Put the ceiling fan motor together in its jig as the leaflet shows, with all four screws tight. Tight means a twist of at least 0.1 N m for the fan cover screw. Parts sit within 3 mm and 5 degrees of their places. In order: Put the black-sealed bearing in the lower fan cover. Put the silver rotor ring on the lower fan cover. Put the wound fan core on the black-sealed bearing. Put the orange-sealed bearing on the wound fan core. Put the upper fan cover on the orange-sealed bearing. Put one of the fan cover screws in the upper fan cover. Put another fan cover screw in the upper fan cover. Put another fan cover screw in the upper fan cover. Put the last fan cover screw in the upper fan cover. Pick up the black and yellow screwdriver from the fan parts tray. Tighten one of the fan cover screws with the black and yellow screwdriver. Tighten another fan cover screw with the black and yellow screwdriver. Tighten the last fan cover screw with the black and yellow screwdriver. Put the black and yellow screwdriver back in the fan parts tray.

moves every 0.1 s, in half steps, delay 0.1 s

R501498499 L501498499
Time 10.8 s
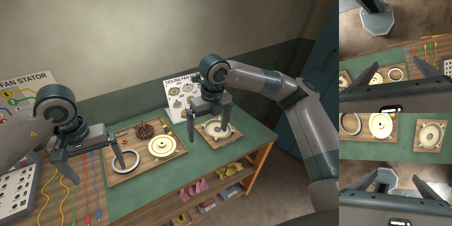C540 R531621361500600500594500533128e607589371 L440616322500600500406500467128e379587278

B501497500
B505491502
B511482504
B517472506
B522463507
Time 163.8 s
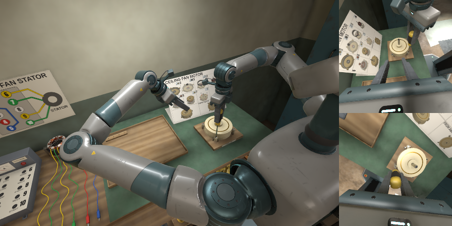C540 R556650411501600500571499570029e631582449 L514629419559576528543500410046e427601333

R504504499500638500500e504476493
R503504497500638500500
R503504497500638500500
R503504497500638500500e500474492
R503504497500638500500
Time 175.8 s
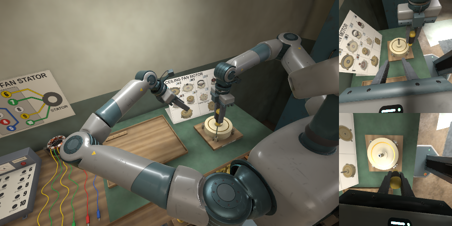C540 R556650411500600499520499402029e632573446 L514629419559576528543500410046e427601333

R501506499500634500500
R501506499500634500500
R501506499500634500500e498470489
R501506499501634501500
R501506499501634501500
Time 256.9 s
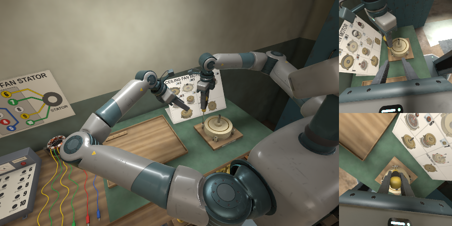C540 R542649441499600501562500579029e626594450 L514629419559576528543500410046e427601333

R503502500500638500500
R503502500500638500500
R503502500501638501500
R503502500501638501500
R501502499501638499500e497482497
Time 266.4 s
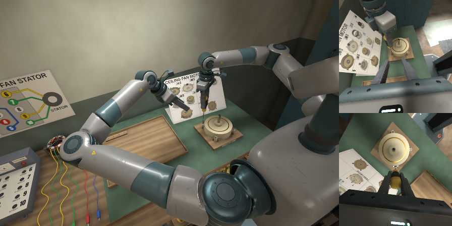C540 R542649441501600500456500410029e626585449 L514629419559576528543500410046e427601333

R503498500500362500500
R501498499500360500500
R503498500499360499500
R501498499499360499500
R501498499499362499500e497518503
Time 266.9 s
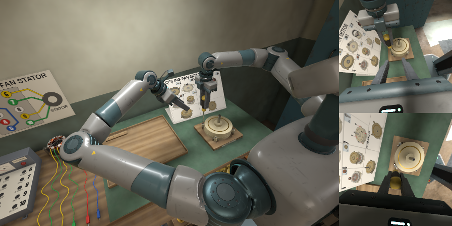C540 R542649441501600500555500417029e626589450 L514629419559576528543500410046e427601333

R501498499500362500500
R501498499500362500500
R501498499500360500500
R501500499500360500500e499514501
R501500499500366500500
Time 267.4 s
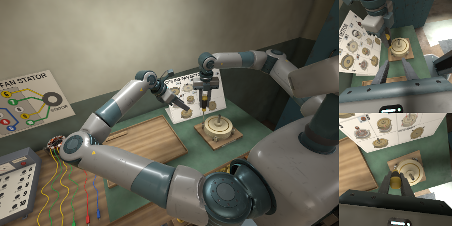C540 R542649441500600501600500506029e626592450 L514629419559576528543500410046e427601333

R501504499500398500500
R501508499500442500500
R501508499500514500500
R501504499500574500500
R501502499500616500500
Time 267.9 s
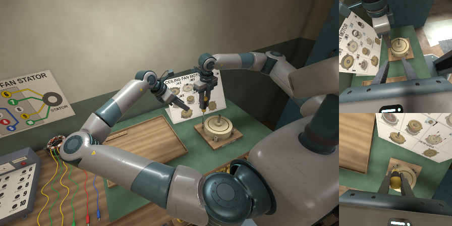C540 R542650441500600501587500550029e626594451 L514629419559576528543500410046e427601333

R501504499501630501500
R501504499501634501500e499488499
R504504499501634501500
R503504500501634501500
R504504499501634501500
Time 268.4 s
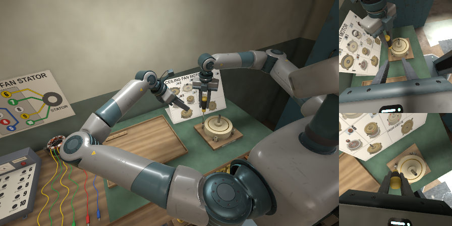C540 R542650441501600501591500458029e625592450 L514629419559576528543500410046e427601333

R501504499500634500500
R501504499500634500500e499490499
R501504499500634500500
R503504497501634501500
R503504497501634501500
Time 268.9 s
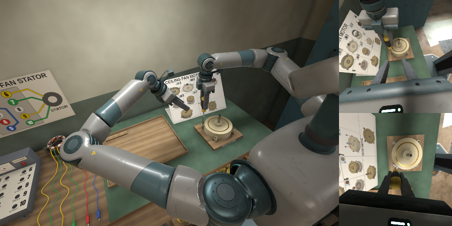C540 R542650441501600499515499401029e626589450 L514629419559576528543500410046e427601333

R503504497501634501500e503484497
R501504499500634500500
R501504499500634500500
R501504499500634500500
R501504499500634500500
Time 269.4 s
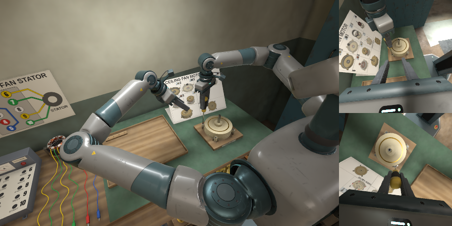C540 R542650441501600499425500433029e626585449 L514629419559576528543500410046e427601333

R501504499500634500500
R501504499500634500500
R501504499500634500500e502480496
R503504497500634500500
R501504499500634500500
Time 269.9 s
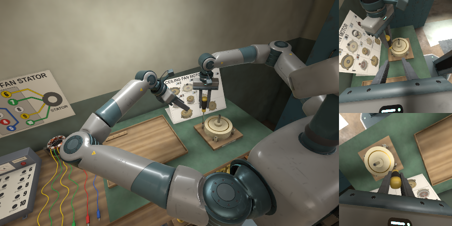C540 R542650441500600499403500526029e627582449 L514629419559576528543500410046e427601333

R501504499500628500500
R501504499500590500500
R501504499500548500500
hold
hold
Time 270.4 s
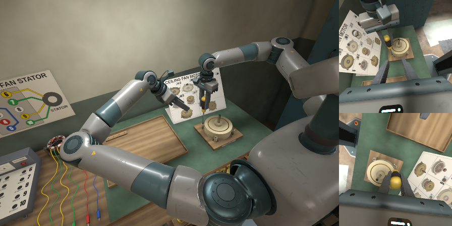C540 R542650441499600499442500581029e627578448 L514629419559576528543500410046e427601333

hold
R503496497500492500500
R503492497500476500500
R503490497500436500500
R503492497500400500500
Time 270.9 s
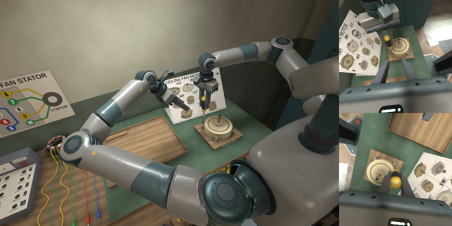C540 R542650441499600499436500577029e627578448 L513629419559576528543500410046e427601333

R503496497500372500500
R503498497500364500500
R503498500500362500500e496520504
R501498499500362500500
R501498499500362500500
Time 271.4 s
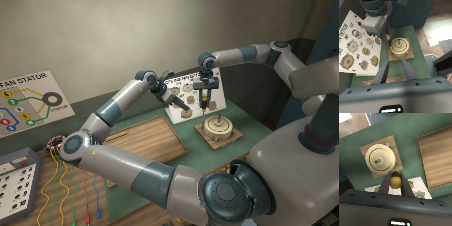C540 R542649441500600499400500493029e627582449 L514629419559576528543500410046e427601333

R503498497500360500500
R504498499499360501500
R504498499499360501500
R503498500499362501500e497516503
R501498499500362500500
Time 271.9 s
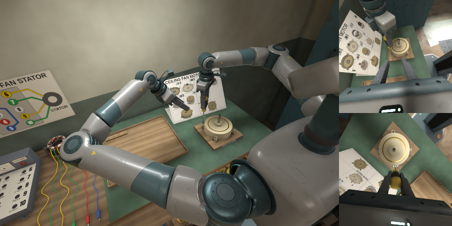C540 R542649441501600499456500410029e626586449 L514629419559576528543500410046e427601333

R501498499500362500500
R501498499500360500500
R503498500500360500500
R503498500500362500500
R501498499500362500500
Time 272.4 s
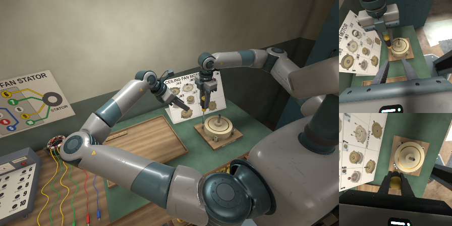C540 R542649441501600500556500417029e626590450 L514629419559576528543500410046e427601333

R501498499500362500500e496512501
R501498499500360500500
R501498499500360500500
R501498499500360500500
R500498497500368500500
